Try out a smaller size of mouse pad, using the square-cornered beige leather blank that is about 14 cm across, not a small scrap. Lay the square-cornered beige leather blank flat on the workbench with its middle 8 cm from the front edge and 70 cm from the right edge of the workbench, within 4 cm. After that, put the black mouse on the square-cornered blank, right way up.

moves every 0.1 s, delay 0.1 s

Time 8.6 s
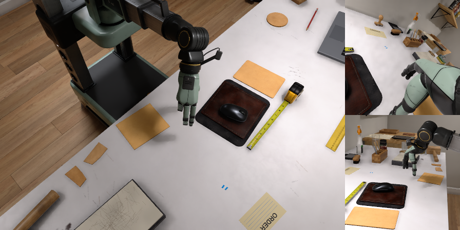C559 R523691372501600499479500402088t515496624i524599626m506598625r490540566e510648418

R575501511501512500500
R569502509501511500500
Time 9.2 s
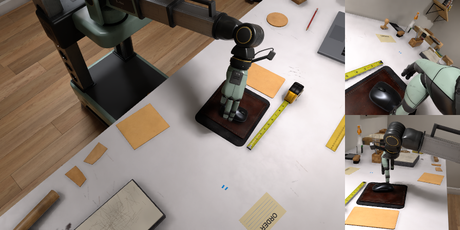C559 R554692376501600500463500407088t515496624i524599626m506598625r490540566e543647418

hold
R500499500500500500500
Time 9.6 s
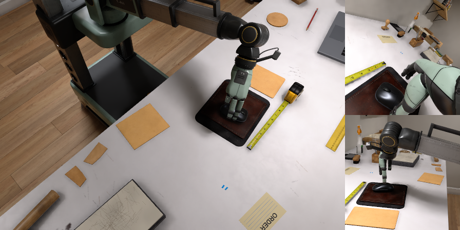C559 R555691376501600500462500407088t515496624i524599626m506598625r490540566e544647418

R500507499500501500500t500502500i500497500m500498500
R501515499t500506501i500498500r500500499
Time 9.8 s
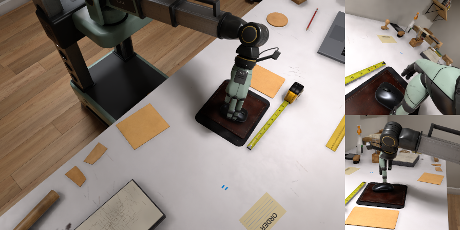C559 R555692376501600500462500408085t515497624i524597626m506597625r490540566e544647418

R501525500500502500500t500502500i500499500m500499500
R501529500500503500500t500502500m500499500
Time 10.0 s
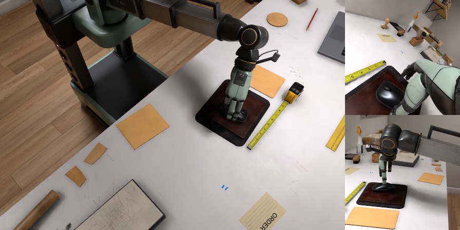C559 R556697376501600500461500408082t515499625i524596626m506596625r490540566e544651418

R501526500t500498500i500499500
R501520500500502500500t500499500i500499500
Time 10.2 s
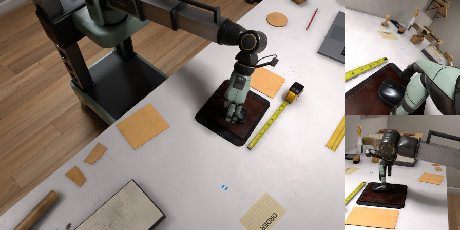C559 R556701376501600500459500409082t515499625i524596626m506596625r490540566e545655418

R501511500r500500501
hold
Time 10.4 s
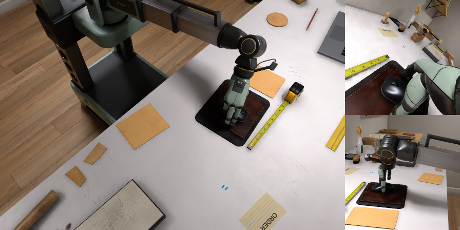C559 R556704376501600499459500409082t515498625i524596626m506596625r490540566e545658418

hold
hold
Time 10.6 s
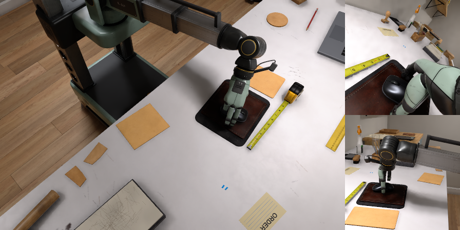C559 R556704376501600499459500409081t515499625i524595626m506594625r490540566e545658418

Rt500501500i500499500m500498500
Rt500504500i500496500m500495500
Rt500507500i500492500m500492500
Rt500509500i500490500m500490500
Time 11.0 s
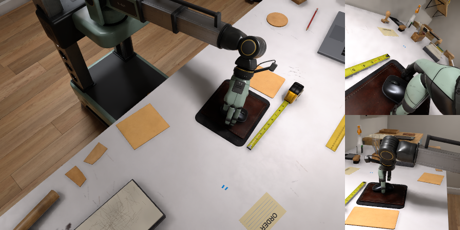C559 R556704376501600499459500409073t515502625i523591626m506591625r490540566e545658418

Rt500510500i500490500m500489500
Rt500510500i500490500m500495500
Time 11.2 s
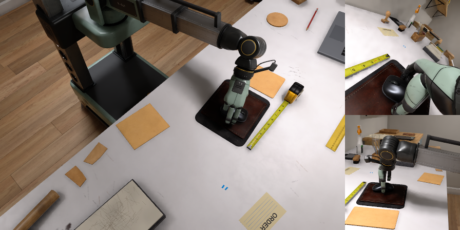C559 R556704376501600499459500409057t515510625i523583626m506582625r490540566e545658418

Rt500503500i500496500m500495500
Rt500499500i500500499m500499500
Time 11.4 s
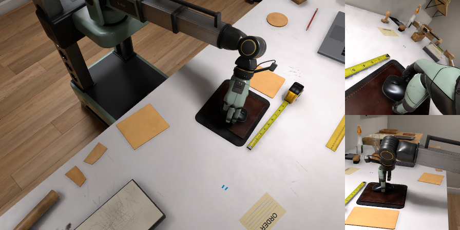C559 R556704376501600499459500409056t515510625i524581626m506581625r490540566e545658418

Rt500504500i500498500m500497500r500500498
Rt500509499i500497500m500497499r500500497
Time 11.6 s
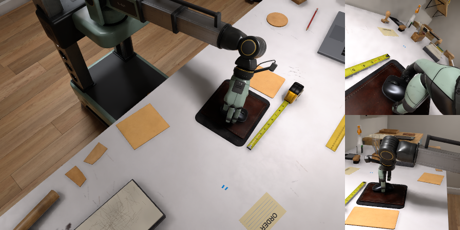C559 R556704376501600499459500409056t515510625i524582625m506581626r490540566e545658418

R499498500r500500497
R498489500t501509499i500495499m500495499r500500497
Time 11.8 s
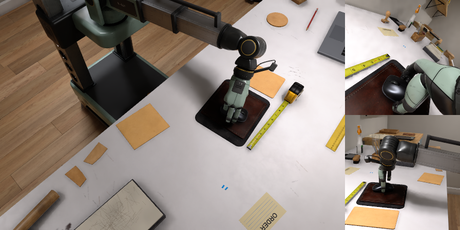C559 R556704376501600499459500409054t515511624i524581626m506581625r490540564e545658418

R494479499500501500500i499494499m500494499r500500497
R481471496500504500500r500500497
